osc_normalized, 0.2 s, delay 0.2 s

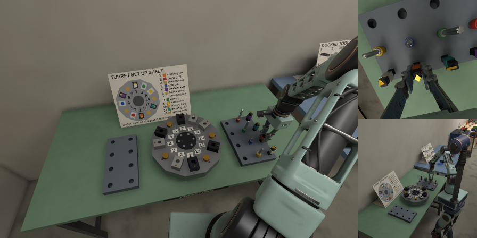R 489 -278 33, -1 0 -100, 97 23 -1, 19. Base. Camera -2 138 723, 65 2 -76, 3 -100 0

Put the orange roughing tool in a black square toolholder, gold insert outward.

[0.000, 0.000, 0.087, 0.000, 0.000, 0.000, 0.87, 0.000, 0.000, 0.000]
